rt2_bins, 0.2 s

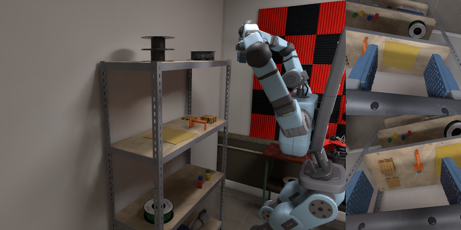R 430 -63 1606, 0 0 -100, 0 100 0, 94. L 341 177 1601, 6 0 -100, 0 100 0, 65. Camera -85 1550 1621, 53 -81 -23, -84 -55 0

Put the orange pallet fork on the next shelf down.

0 128 128 128 128 128 128 0 151 117 100 129 119 128 79
